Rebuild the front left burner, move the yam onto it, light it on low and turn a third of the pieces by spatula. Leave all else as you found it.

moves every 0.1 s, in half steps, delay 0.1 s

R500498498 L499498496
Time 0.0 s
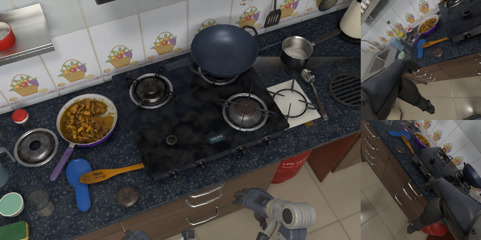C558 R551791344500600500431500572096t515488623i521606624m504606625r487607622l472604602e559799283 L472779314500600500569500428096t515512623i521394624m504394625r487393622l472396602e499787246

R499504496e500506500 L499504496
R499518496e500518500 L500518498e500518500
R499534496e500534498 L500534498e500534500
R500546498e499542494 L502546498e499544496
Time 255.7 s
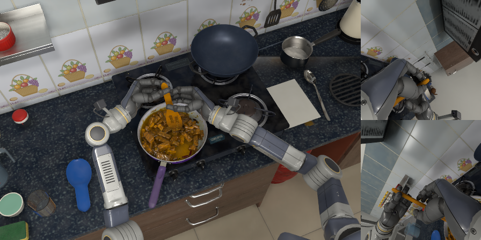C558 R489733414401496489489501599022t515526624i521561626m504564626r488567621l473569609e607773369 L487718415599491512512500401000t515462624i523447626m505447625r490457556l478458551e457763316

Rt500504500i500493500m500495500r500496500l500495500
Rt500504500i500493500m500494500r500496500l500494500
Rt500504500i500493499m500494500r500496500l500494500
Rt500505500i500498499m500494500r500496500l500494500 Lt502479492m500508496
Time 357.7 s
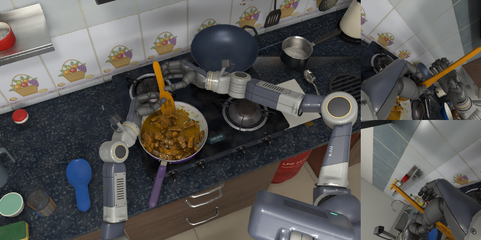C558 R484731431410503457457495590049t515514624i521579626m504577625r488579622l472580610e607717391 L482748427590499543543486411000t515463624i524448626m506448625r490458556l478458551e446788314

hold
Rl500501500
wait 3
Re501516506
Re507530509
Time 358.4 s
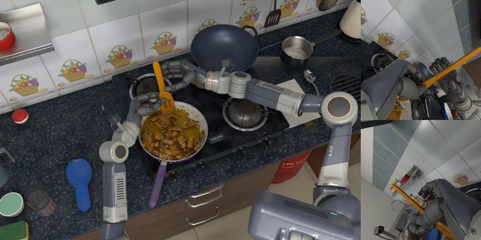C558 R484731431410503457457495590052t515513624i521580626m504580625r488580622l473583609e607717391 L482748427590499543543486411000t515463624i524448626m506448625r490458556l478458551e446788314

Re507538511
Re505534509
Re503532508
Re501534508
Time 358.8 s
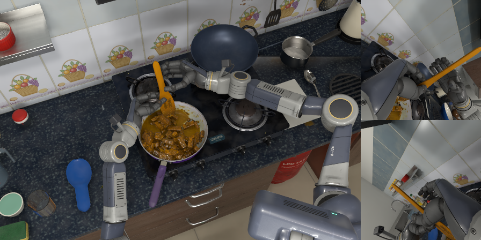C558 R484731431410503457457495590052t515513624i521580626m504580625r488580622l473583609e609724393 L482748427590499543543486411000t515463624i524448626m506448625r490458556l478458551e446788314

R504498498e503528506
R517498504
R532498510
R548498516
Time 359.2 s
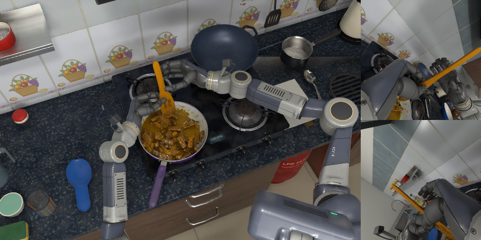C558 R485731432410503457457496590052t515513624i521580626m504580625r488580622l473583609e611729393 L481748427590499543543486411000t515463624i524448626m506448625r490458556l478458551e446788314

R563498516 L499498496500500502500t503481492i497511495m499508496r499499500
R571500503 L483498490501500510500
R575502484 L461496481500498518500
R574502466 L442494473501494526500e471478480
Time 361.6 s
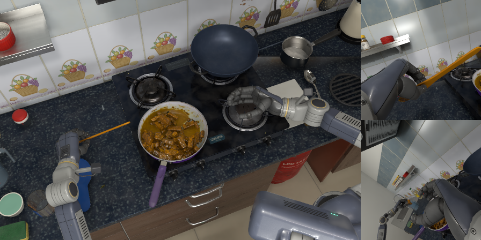C558 R540735408410503457457495590052t515513624i521580626m504580625r488580622l473583609e658726359 L419765398516576563534556424000t515462623i523448625m506448625r490457556l478458551e435785283

L476564483504494534500e533540472
L484574486504494530500
L493578491501496526500
L499578494501496522500
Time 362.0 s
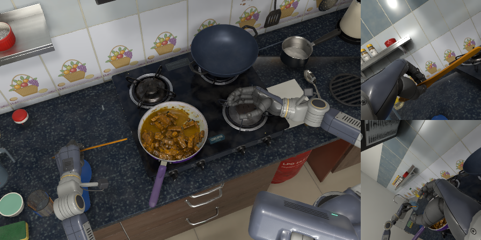C558 R540735408410503457457495590052t515513624i521580626m504580625r488580622l473583609e658726359 L412781394491576565521565427000t515462623i523448625m506448625r490457556l478458551e445797276

L501578496503496520500
L503578496502496518500e542532484
L503576494500496518500
L501566492500498516500
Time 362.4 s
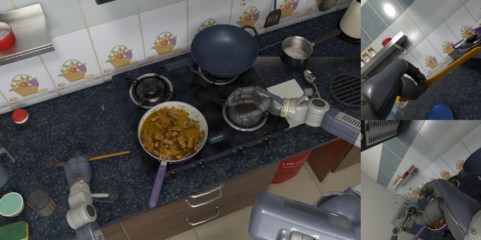C558 R540735408410503457457495590052t515513624i521580626m504580625r488580622l473583609e658726359 L412797394480573565513568428000t515462623i523448625m506448625r490457556l478458551e453803274

L501550494502498512500
L499526494501498506500
hold
L500500498
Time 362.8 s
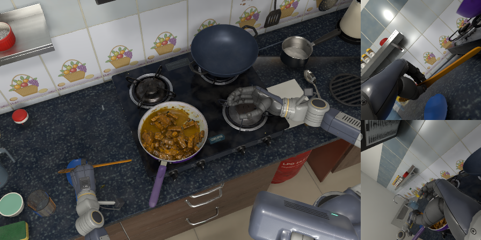C558 R540735408410503457457495590052t515513624i521580626m504580625r488580622l473583609e658726359 L412808393472570565509570429000t515462623i523448625m506448625r490457556l478458551e458806272

hold
hold
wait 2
L504512501
L507528505
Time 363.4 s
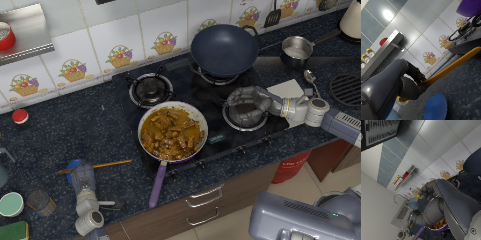C558 R540735408410503457457495590052t515513624i521580626m504580625r488580622l473583609e658726359 L412808393472570565508570429000t515462623i523448625m506448625r490457556l478458551e458806272

L509544509500500502500
L509550509
L513552508
L515548506
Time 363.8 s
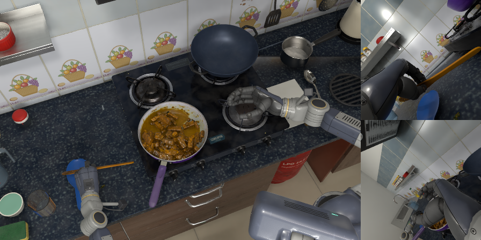C558 R540735408410503457457495590052t515513624i521580626m504580625r488580622l473583609e658726359 L413817395471570565508570429000t515462623i523448625m506448625r490457556l478458551e460807272

L517538506
L519524504
L517516504
L514514502
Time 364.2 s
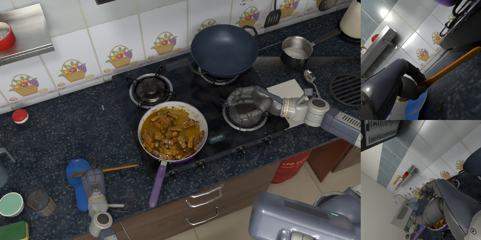C558 R540735408410503457457495590052t515513624i521580626m504580625r488580622l473583609e658726359 L417825396471570565508570429000t515462623i523448625m506448625r490457556l478458551e464810274

L510510501
L508504501
hold
hold
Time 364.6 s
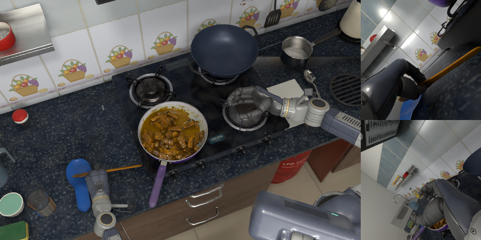C558 R540735408410503457457495590052t515513624i521580626m504580625r488580622l473583609e658726359 L419828397471570565508570429000t515462623i523448625m506448625r490457556l478458551e466811275

hold
hold
hold
L498498498
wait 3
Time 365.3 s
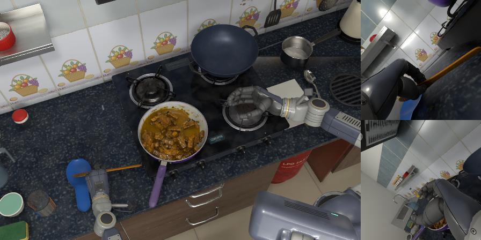C558 R540735408410503457457495590052t515513624i521580626m504580625r488580622l473583609e658726359 L419827398471570565508570429000t515462623i523448625m506448625r490457556l478458551e466811275

L502504498501500504500
L504510498499500508500
hold
hold
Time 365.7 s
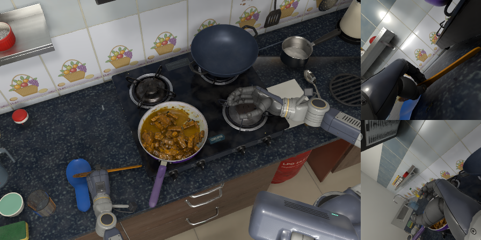C558 R540735408410503457457495590052t515513624i521580626m504580625r488580622l473583609e658726359 L419829397469569565505570428000t515462623i523448625m506448625r490457556l478458551e468812275

L500502498
hold
hold
Lt501486495i498509496m500506497
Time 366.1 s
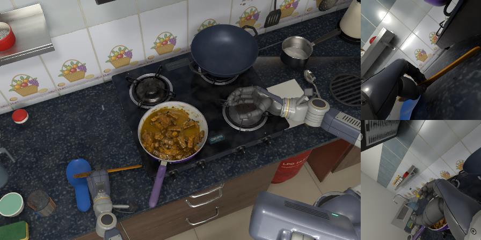C558 R540735408410503457457495590052t515513624i521580626m504580625r488580622l473583609e658726359 L419829397469569565505570428000t515462623i523448625m506448625r490457556l478458551e468812276

Lt500495499i499503499m500502499
Lt500501500i500499500m500499500
Lt500502500i500498500m500498500
Lt500502499i500497500m500496500
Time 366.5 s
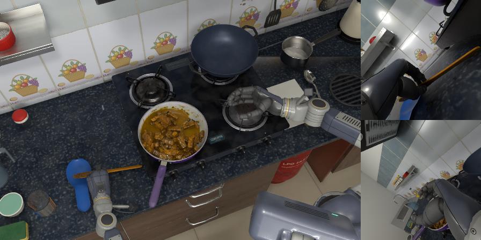C558 R540735408410503457457495590052t515513624i521580626m504580625r488580622l473583609e658726359 L419829397469569565506570428003t515464624i523446626m506447625r490457556l478458551e468812276

Lt500503500i500496500m500496500
Lt500512500i500486500m500486500r500502503l501502502
Lt500517501i500483500m500481501r500502506l501503503
Li500484500r500501504l501502505
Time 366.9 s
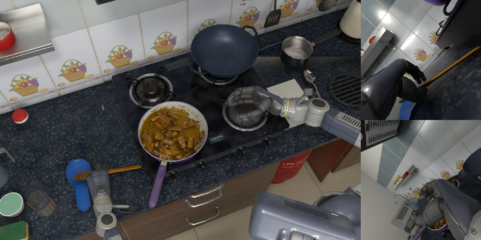C558 R540735408410503457457495590052t515513624i521580626m504580625r488580622l473583609e658726359 L419829397469569565505569428020t515472624i523437626m506437625r490458558l478459552e468812276

Lt500508500m500492500r500500502
Lr500500502l500500503
hold
Lr500500502l500500502
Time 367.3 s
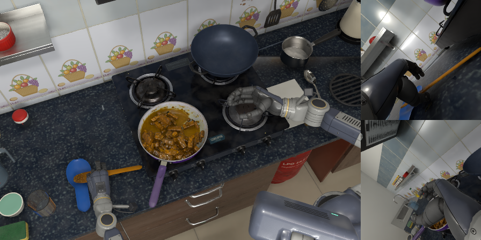C558 R540735408410503457457495590052t515513624i521580626m504580625r488580622l473583609e658726359 L419829397469569565505569428043t515483624i523425626m506425625r490459562l478461557e468812276

Lr500500502
Lr500500502l501500502
Lr500500502
hold
L503498492r500501501e497498492
L506498485
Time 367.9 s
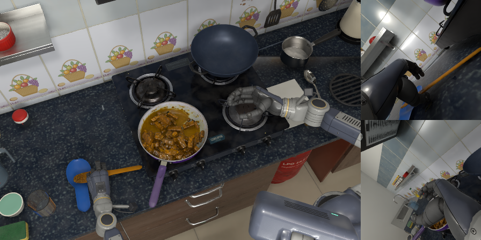C558 R540735408410503457457495590052t515513624i521580626m504580625r488580622l473583609e658726359 L419829397469569565505569428044t515484624i523425626m506425625r490459565l479461559e468812276

L505498477
L509498475498500498500
L509492479493498495500e506500485
L506482485493494493500t500498500e507502493
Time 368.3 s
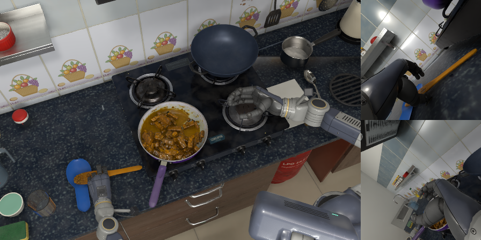C558 R540735408410503457457495590052t515513624i521580626m504580625r488580622l473583609e658726359 L421829393469571564506568427044t515484624i523425626m506425625r490460566l479461559e471812272

L504480487491492491500e521508507
L506474487486490488500e535516524
L506468487482484484500
L502470486478480483500
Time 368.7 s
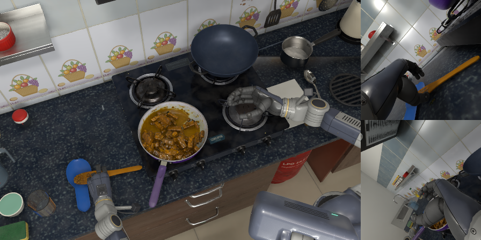C558 R540735408410503457457495590052t515513624i521580626m504580625r488580622l473583609e658726359 L422824390471578555516561423042t515482624i523425626m506425625r490460566l479461559e475814274

L500474486477480481500
L499480490479480481500
L498490496480482482500
L496496501478482483500
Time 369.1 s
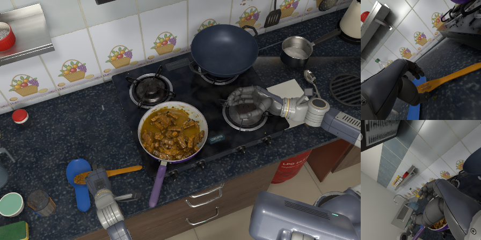C558 R540735408410503457457495590052t515513624i521580626m504580625r488580622l473583609e658726359 L423820387476590538536544418042t515482624i523425626m506425625r490460566l479461559e474815280

L494500501477482481500
L496502501479482481500
L496502501479482481500
L496502502478482483500
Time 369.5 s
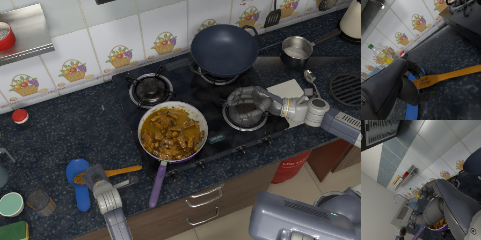C558 R540735408410503457457495590052t515513624i521580626m504580625r488580622l473583609e658726359 L422820387486597520552524418042t515482624i523425626m506425625r490460566l479461559e465810287

L496504502478482483500
L496504501480484482500
L496502501484486486500
L498500498491492491500
